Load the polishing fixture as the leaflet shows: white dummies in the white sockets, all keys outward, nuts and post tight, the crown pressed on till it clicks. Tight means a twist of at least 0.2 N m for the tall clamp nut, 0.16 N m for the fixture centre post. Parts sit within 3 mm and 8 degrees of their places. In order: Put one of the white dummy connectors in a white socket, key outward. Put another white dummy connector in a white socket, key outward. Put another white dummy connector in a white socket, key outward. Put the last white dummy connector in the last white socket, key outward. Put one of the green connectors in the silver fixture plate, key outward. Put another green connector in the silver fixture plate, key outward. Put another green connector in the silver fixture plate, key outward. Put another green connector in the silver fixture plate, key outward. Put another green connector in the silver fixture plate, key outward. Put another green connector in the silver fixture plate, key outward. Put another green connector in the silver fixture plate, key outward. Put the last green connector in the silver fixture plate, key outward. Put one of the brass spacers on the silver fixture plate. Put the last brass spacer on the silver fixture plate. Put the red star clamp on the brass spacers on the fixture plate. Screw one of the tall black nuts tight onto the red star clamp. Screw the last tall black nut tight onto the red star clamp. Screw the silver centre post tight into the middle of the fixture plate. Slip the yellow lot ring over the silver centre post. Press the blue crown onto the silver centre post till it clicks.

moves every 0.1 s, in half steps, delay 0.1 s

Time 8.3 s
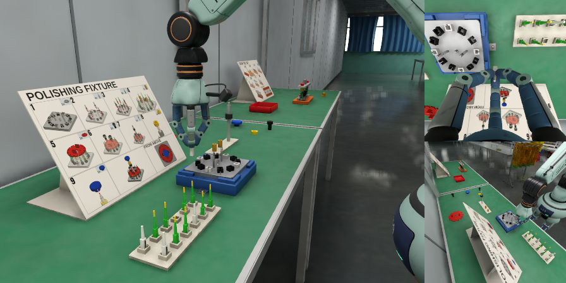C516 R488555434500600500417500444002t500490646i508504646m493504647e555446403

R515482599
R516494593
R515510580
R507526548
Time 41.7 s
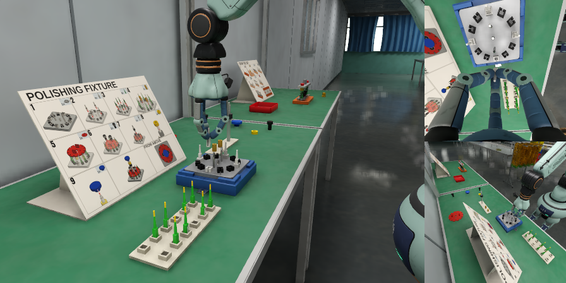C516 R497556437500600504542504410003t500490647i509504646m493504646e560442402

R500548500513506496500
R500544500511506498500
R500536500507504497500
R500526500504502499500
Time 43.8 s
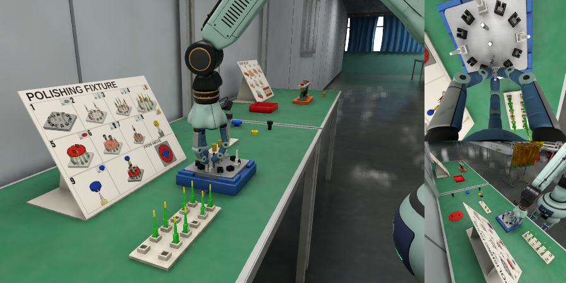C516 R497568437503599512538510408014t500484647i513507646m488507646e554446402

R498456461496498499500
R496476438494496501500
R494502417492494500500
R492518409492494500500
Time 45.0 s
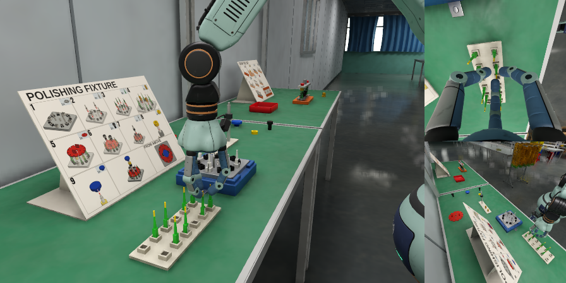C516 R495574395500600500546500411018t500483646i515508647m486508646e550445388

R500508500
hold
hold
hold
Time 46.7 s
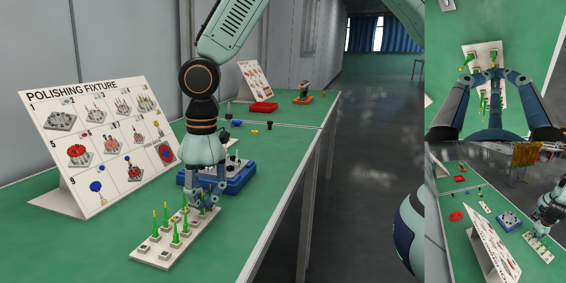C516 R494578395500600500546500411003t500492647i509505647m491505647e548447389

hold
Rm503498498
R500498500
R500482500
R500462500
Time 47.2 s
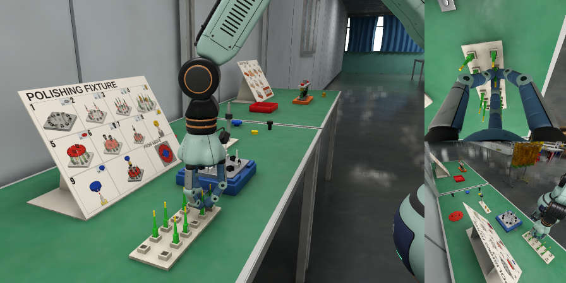C516 R494578395500600500546500411003t500492646i508505646m492505646e549447389

R501440504500502500500
R505428515500506500500
R517442548500516500500
R533464582498526500500
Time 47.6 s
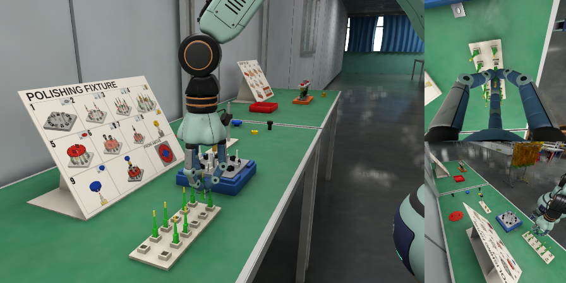C516 R495565397499600500543500410003t500492646i508505646m492505646e557440389

R539480600498532500500
R541486602500534498500
R539490602502536498500
R537492603502534498500
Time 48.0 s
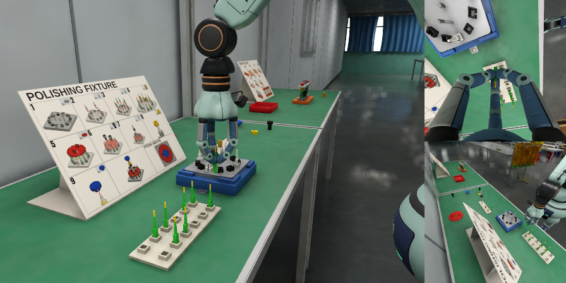C516 R504560419500600499520499402003t500492646i508505646m492505646e563438397

R537500601500532500500
R534512586500528500500
R520526551502518498500
R507532516
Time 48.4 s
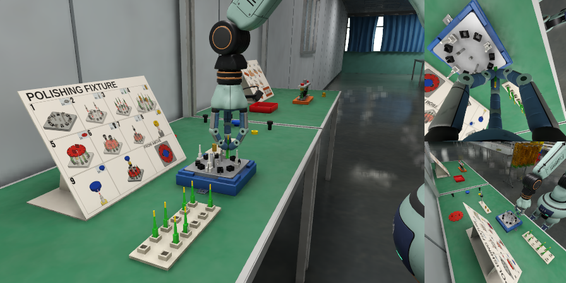C516 R511561439499600499497499400003t500492646i508505646m492505646e564440404

R500522500
hold
hold
hold
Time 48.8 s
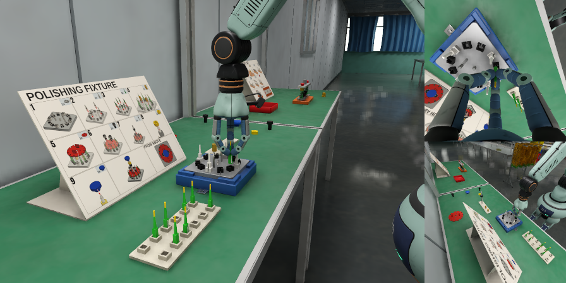C516 R512565439500600500496500400003t500492646i508505646m492505646e562441405

hold
R499504496504510501500
R499506494508520502500
R499508494506514501500
R500508498
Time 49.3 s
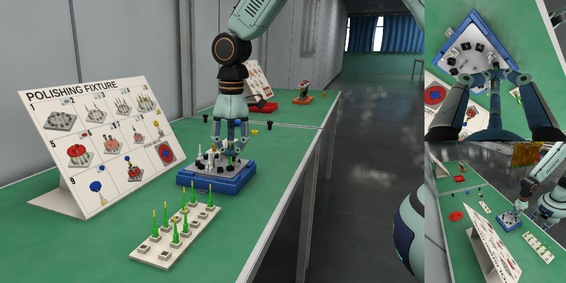C516 R511566438499600503488503401003t500492646i508505646m492505646e562441404

R500510500
R500512500
R500514498
R500516498
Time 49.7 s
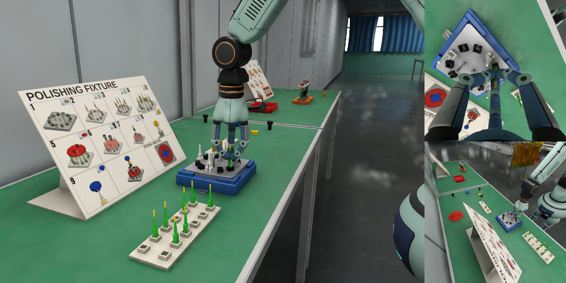C516 R511569438500600504487504401002t500492646i508505646m492505646e561442405

hold
hold
hold
Rt500502499i497499499m502499499
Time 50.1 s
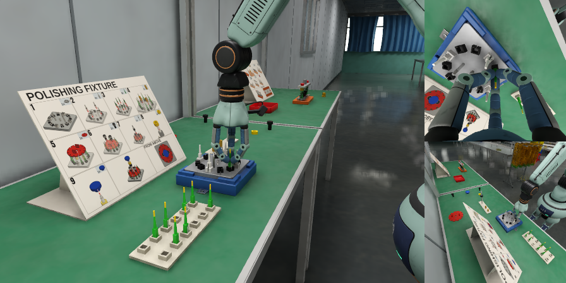C516 R511570438499600504487504401002t500492646i508505646m492505646e560442405

Rt500501500i499500500m501500500
Rt500499500i501501500m499501500
R500498500t500497500i503502500m497502500
R500482500t500495500i505503500m495502500
R498464498t500493500i505503500m495503500
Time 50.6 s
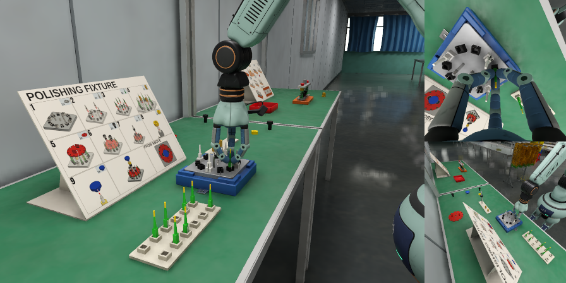C516 R511569438500600504487504401007t500490646i510506646m490506646e561441405

R491454482498498500500
R482456460498496500500
R473484431498494500500
R467514410498490500500
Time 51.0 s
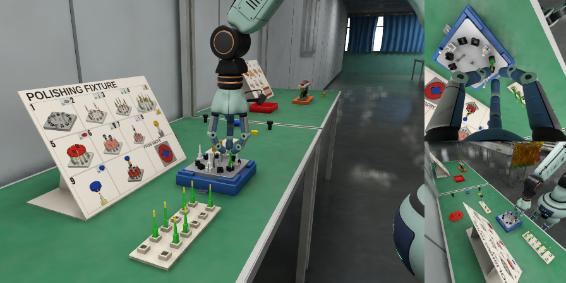C516 R509561432499600503489503401017t500483646i514508646m486508646e564438399

R465526401496490499500
R465530401496490499500
R469536410496490499500
R472542425496492501500
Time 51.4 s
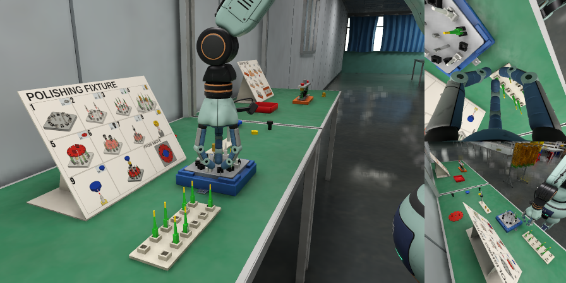C516 R501567411500600501497501400017t500483646i514508646m485509646e557441393

R482544456
R493540484
R498522500
R500506502
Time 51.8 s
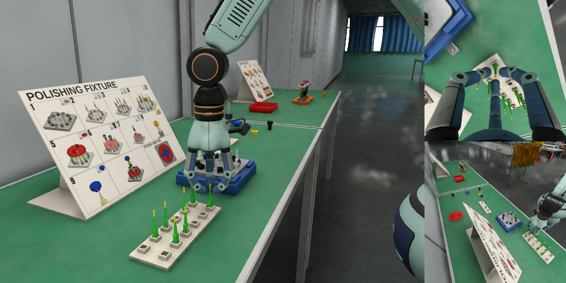C516 R498575402500600500499500400018t500483646i514508646m485509646e551445392

R502500500500500500500
hold
R500500500
hold
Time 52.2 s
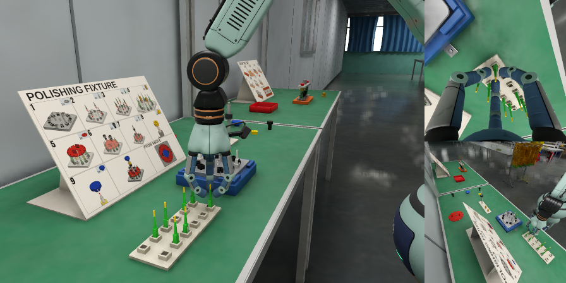C516 R498576402500600500499500400018t500483646i514508646m485509646e551445392

hold
R502506502
R504510503t500504500i497498500m503498500
R504510503
R502508502
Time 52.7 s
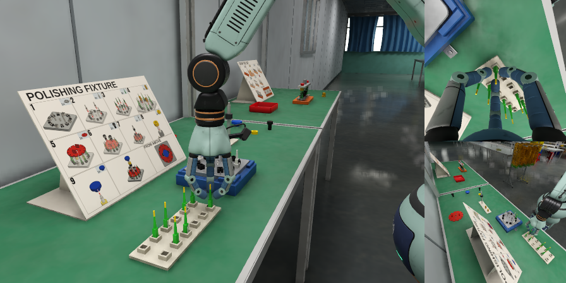C516 R499577403500600500499500400013t500486646i513507646m487508646e551446392

Ri498499499m502499499
R500502500t500503499i496498498m503498498
Rt500501500i499499500m501499500
Rt500502499i497498499m502499499
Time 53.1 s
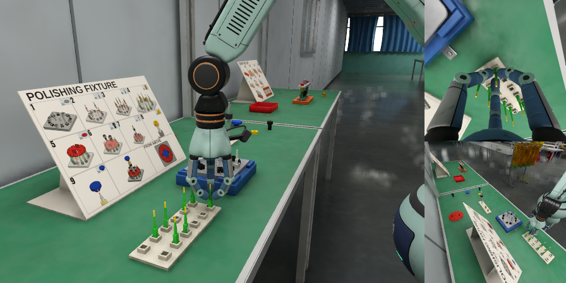C516 R499578403500600500499500400007t500489646i509506645m490506645e550446393

Rt500503501i498499502m501499502
Ri498499501m502499501
Rt500503501i497499501
Rt500505500i495497500m504498500
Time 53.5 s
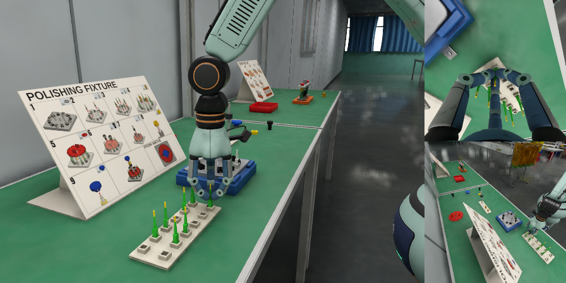C516 R499578403500600500499500400004t500491647i508505647m490505647e550446393

Rt500502498i497498498m503498498
Rt500503498i496497497m504497497
Rm505497497
Rm504498498
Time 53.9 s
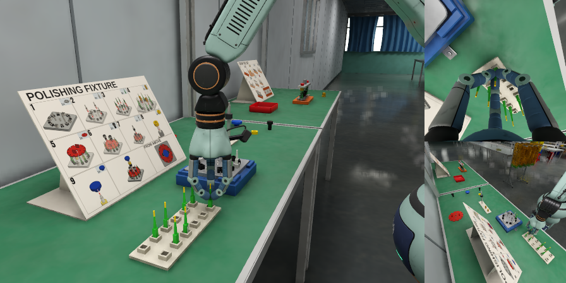C516 R499578403500600500499500400002t500492646i508504647m491505646e550446393

Ri496499498
hold
hold
R500484500
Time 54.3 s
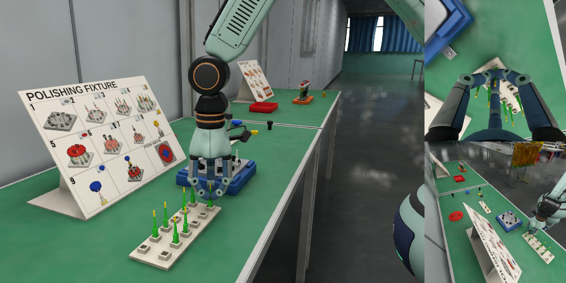C516 R499578403500600500499500400002t500492646i507504647m491505646e550446393

R499468506500498500500
R495456526500492500500
R490452549500484500500
R488458573500476500500
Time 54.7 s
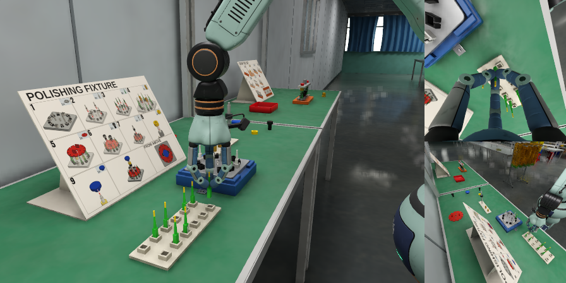C516 R498569409500600500506500400002t500492646i507504647m491505646e555443394

R486466591500472500500
R483472595500470500500
R482476592500468500500
R480478592502468500500
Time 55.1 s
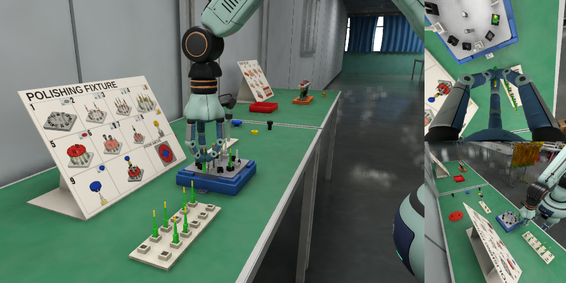C516 R494562429500600499528499404002t500492646i507504647m491505646e555445401

R480480592502470500500
R483492584502472500500
R487508575502476500500
R493522544500486500500
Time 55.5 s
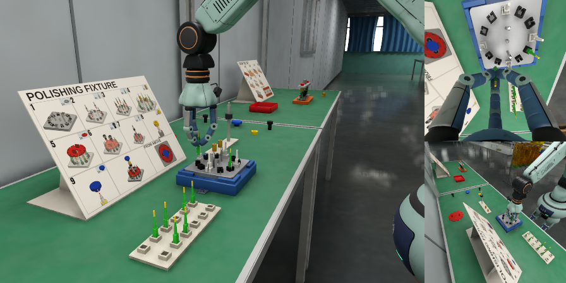C516 R490561447500600499548500412002t500492646i507504647m491505646e553450409

R497528514
R498518502502500500500
hold
hold
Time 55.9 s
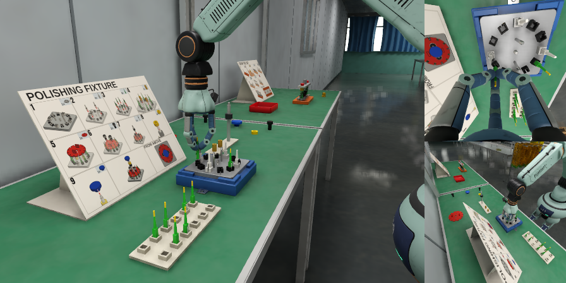C516 R490565449500600500550500413002t500492646i507504647m491505646e551453411

R500500500
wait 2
R500504498502500500500
R500508498504498501500
R500508498504498501500
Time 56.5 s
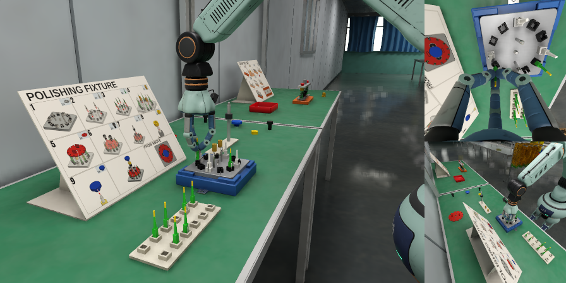C516 R490565449500600501550501413002t500492646i507504647m491505646e551453411

R500510498
R500512500
R498512502
R498514502
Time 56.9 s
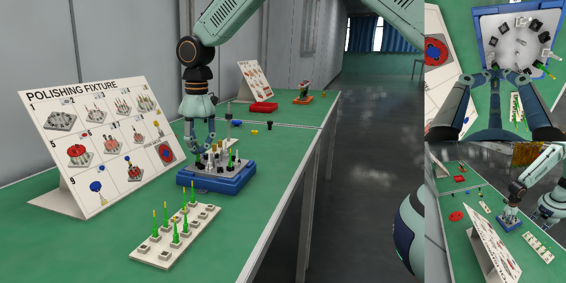C516 R490568449500600502550502414002t500492646i507504647m491505646e550454411

R500514500
R500510498
hold
hold
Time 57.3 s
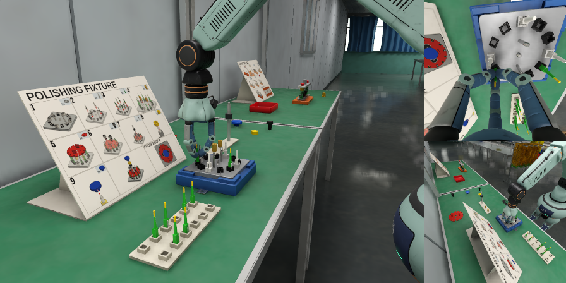C516 R490569449500600502550502414002t500492646i507504646m491505646e549455411

R500502500t500501499i497498498m503499498
Ri499499500m501500500
Rt500499500i501501500m499501500
R500498500t500497500i503502500m497502500
R500486500t500495500i504503500m495503500
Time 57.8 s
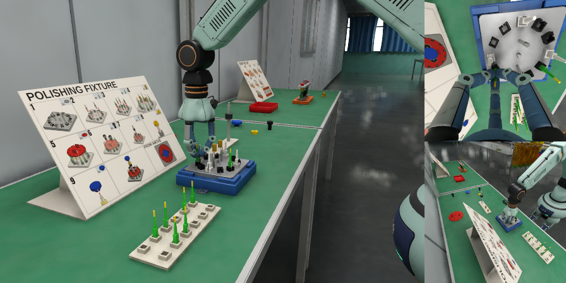C516 R490570449500600502550502414004t500491646i508505647m490505646e549455411

R500470498t500492500i506504500m494503500
R501456486500504500500t500494500m497502500
R500452469500510500500i503502500
R497474442498516500500
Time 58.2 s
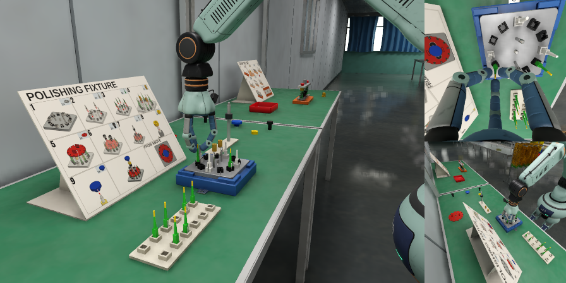C516 R490562447499600502548502412017t500484646i514508646m485508646e553450408

R498502418498522500500
R496516405498526500500
R497520404498526500500
R496522405498526500500
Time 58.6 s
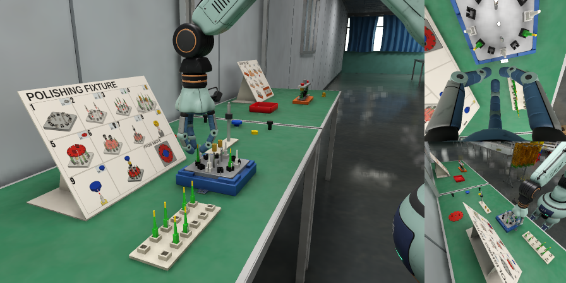C516 R489563429500600501533501405018t500483646i514509647m485508646e553446400

R496524409498524500500
R497532422498520500500
R500542441498516500500
R500542467498510502500
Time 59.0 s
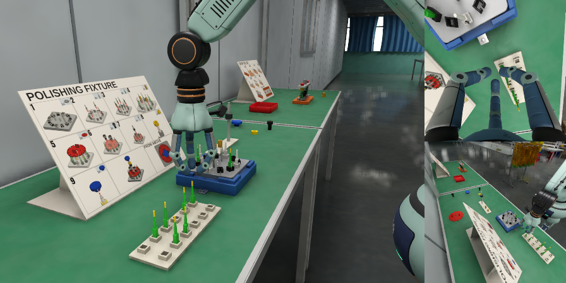C516 R489569410500600501516501401018t500483646i514509647m485508646e549447394

R500532492
R500518500
hold
hold
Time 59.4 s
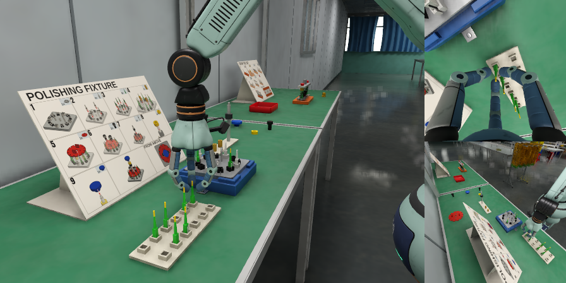C516 R488575408499600500513500401018t500483646i514509647m485508646e547449394

hold
hold
R500510500
R498518498t500504500i497498500m504498500
R498518498
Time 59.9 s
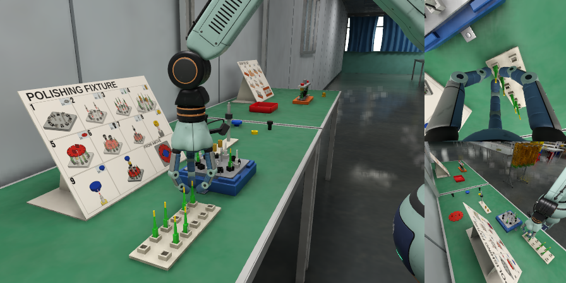C516 R488577407500600500513500401017t500484646i514508647m486508646e546450394

R500512500t500501500i499499500m501500500
Rt500503499i495497498m504498498
Rt500499500i500499500m499500500
Rt500503499i496498498m504498498
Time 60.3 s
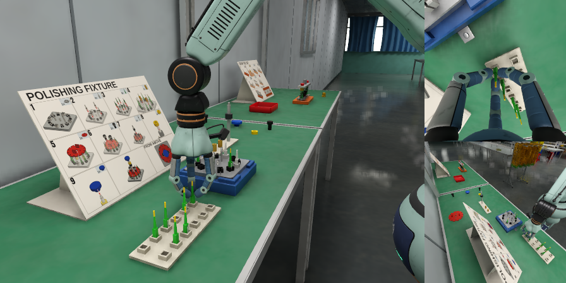C516 R488578407499600500513500401009t500487646i510506646m489506645e546451394

Rt500503501i498499501m502499501
Ri497499501
Rt500503501i498499501m502499501
Rt500505500i496498500m503498500
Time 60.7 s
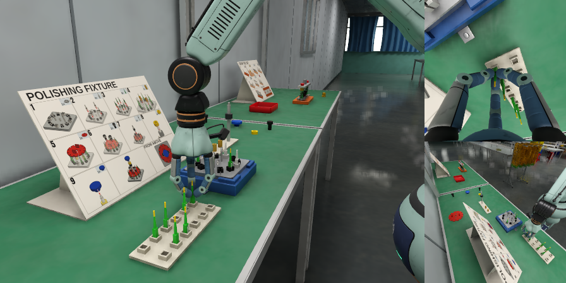C516 R488578407499600500513500401005t500490647i508505647m491506646e546451394

Rt500505500i499499500m504497500
Rt500503498i496497497m503498498
Ri495497497m504497497
hold
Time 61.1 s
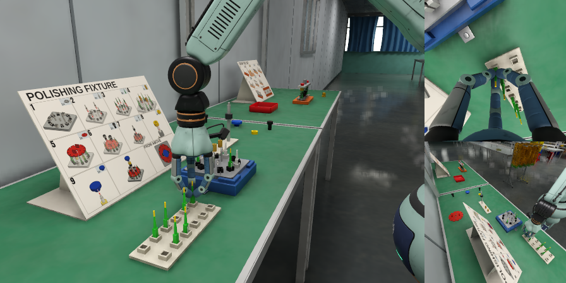C516 R488578407499600500513500401002t500491647i508505647m492505647e546451394

hold
Ri496498498m504498498
hold
hold
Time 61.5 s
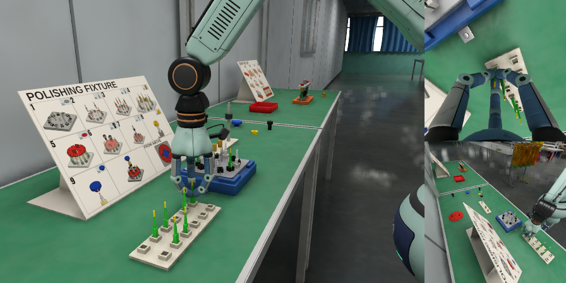C516 R488578407499600500513500401002t500491646i507504647m492505646e546451394

R500486500
R501470504
R502458523500506500500
R505454548500514498500
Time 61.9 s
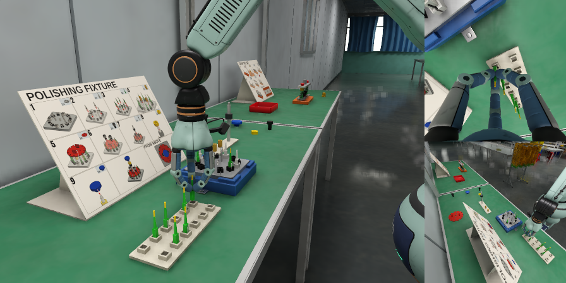C516 R489573409499600500512500401002t500491646i507505647m492505646e549448395

R508460571500520498500
R511470586500524500500
R514474593500526500500
R514474595500528500500
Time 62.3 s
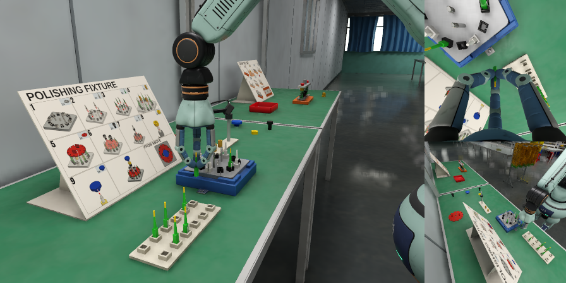C516 R491565427500600500494500400002t500491646i507505647m492505646e553447401

R512474592500526500500
R510474592500526500500
R512474594502526500500
R513480590502526498500
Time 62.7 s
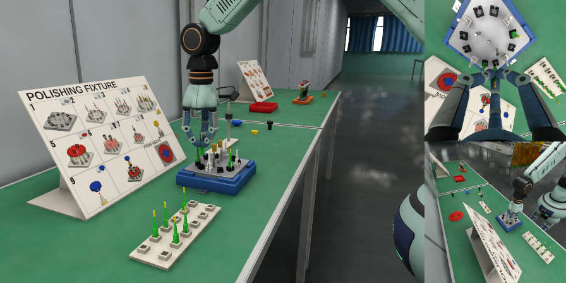C516 R494559447499600499474499403002t500491646i507505647m492505646e555448409

R511500580500522498500
R508522563500518500500
R505532536
R502532511
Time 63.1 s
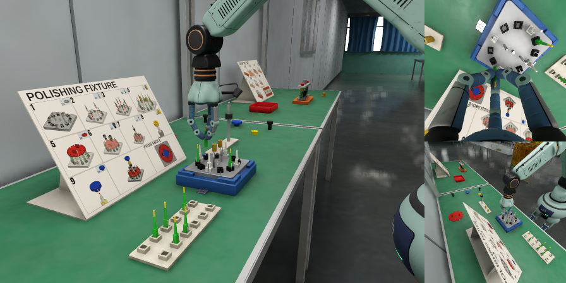C516 R496562461500600499462499408002t500491646i507505647m492505646e554453416

R502520498i497497498m504499498
hold
R500500500
hold
